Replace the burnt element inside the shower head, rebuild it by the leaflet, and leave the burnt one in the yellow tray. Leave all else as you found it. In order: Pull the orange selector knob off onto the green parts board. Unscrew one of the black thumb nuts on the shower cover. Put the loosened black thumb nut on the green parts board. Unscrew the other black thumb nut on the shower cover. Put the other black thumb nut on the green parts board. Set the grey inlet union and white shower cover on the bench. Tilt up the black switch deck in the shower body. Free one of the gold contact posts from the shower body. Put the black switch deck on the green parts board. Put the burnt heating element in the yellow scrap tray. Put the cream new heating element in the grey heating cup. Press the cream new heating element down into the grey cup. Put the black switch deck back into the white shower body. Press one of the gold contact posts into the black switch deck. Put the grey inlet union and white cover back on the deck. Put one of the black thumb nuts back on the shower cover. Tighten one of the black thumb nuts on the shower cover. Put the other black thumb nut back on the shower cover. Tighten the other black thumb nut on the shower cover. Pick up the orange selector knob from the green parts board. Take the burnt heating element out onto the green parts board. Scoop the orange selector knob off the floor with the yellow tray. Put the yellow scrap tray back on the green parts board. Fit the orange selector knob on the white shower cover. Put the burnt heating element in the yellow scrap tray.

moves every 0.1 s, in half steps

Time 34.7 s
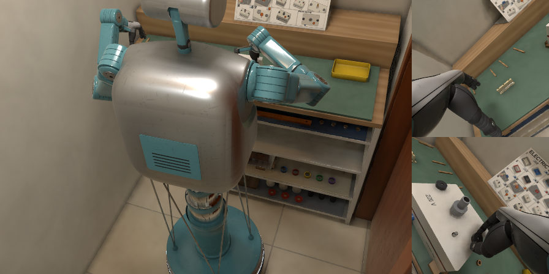C548 R526765584500600500505500600010t516530624i515567626m506544563e567732502 L401750616500600500467500405096t515512623i521394624m504394625e380742536

R500500500500472500500
R500500500500468500500
R500500500500466500500
R500500500500466500500
R500500500500468500500
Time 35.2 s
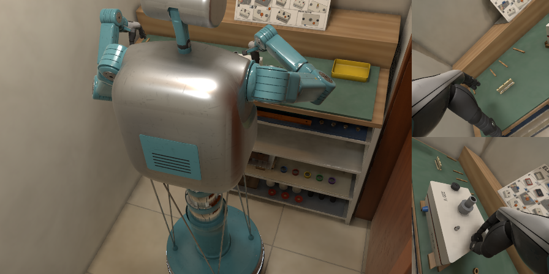C548 R526765585500600500478500597011t516530624i515567625m506544563e571729501 L401749616500600500467500405096t515512623i521394624m504394625e380742536

R500500500500468500500
R500498500500468500500
R500500500500468500500
R500500500501468502500
R500500500500468500500
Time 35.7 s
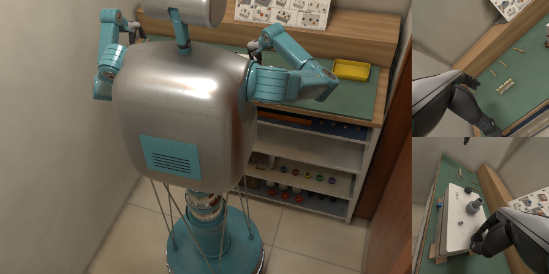C548 R526765584500600500451500587011t516529624i515567625m506544563e574727502 L401749615500600500467500405096t515512623i521394624m504394625e380742536

R500498500500468500500
R498500501498468501500
R498500501498468501500
R498500501500468500500t499510497m500501500
R500500500500468500500
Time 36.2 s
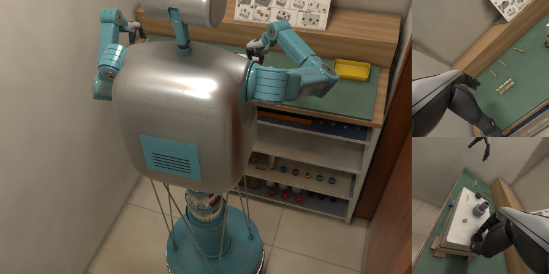C548 R526765585500600500428500569011t516529624i515566625m506545563e573724504 L401749615500600500467500405096t515512623i521394624m504394625e380742536

R500498500500468500500
R500498500500474500500
R500500500500486500500
hold
hold
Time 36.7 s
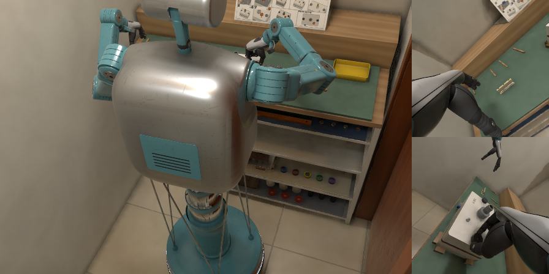C548 R526765584500600500417500556012t515529624i515566625m506545563e572723507 L401749615500600500467500405096t515512623i521394624m504394625e380742536

R500500500500496500500
R500500500500476500500
R500500500500456500500
R501500502500444500500
R501498502500444500500
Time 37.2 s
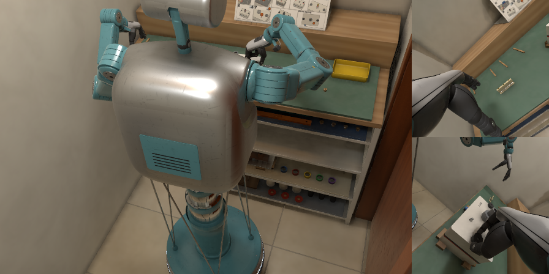C548 R526765584500600500405500532012t515529624i515566625m506545563e568720511 L401749615500600500467500405096t515512623i521394624m504394625e380742536

R498498501499450498500
R498500501499454498500
R500500500500454500500
R500498500500462500500
hold
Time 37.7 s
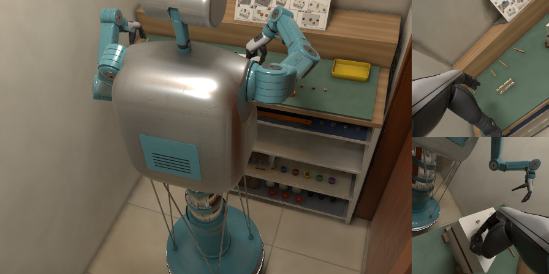C548 R526765584500600500400500491012t515528624i515566625m506545563e559715521 L401750616500600500467500405096t515512623i521394624m504394625e380742536

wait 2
R500500500500500500500t500506499i501495499
Rt501500500i500499500
Rt500499500i500501500
Rt500498500i500502500
Rt500498500i500502500
Rt500497500i500503500
hold
Rm500499504
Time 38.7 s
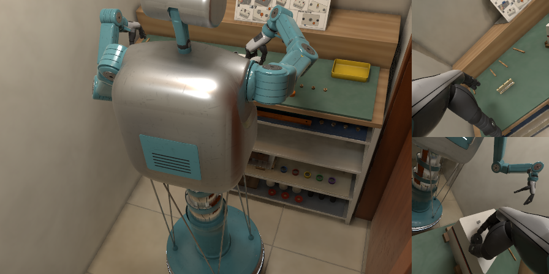C548 R526765584500600500401500489018t516524624i515570626m506545563e559714521 L401750615500600500467500405096t515512623i521394624m504394625e380742536

Rm500498507
Rm500498507
Rm500499507
Rm500500505
Rm500500502
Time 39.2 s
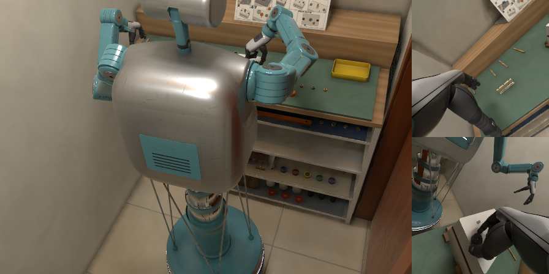C548 R526765584500600500401500489018t516524624i515571626m506543573e559714521 L401750616500600500467500405096t515512623i521394624m504394625e380742536

Rm500501502
hold
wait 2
R500500500500510500500
R500500500500528500500
R500500500500542500500
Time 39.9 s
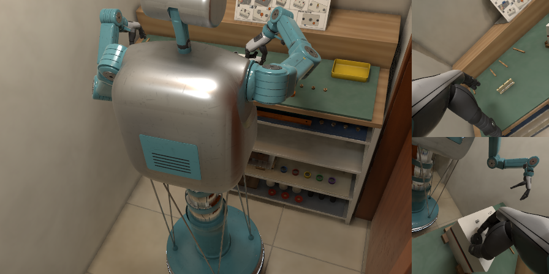C548 R526765584500600500400500502018t516524624i515571626m506544574e561716519 L401750616500600500467500405096t515512623i521394624m504394625e380742536

R500500500500548500500
R500500500501550502500
R500500500501554502500
R500500500500556500500
R500500500500558500500
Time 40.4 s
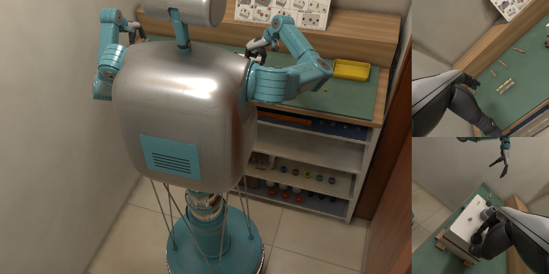C548 R526764585501600500412501548018t516524624i515571626m506544574e570722509 L401749615500600500467500405096t515512623i521394624m504394625e380742536

R500500500501562502500
R501500502501564502500
R500500500500564500500
R498500501500562500500
R498500501501560502500
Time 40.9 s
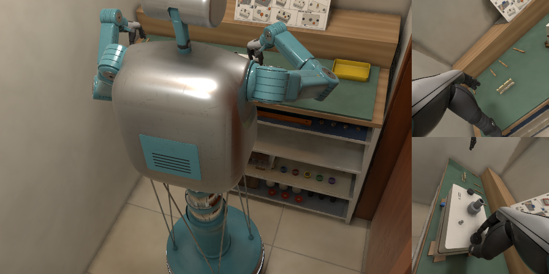C548 R526764585500600500451500587018t516524624i515571626m506544574e573726502 L401750615500600500467500405096t515512623i521394624m504394625e380742536

R500502500501560502500
R500500500500560500500
R498500501500562500500
R498500501500564500500
R500500500500566500500
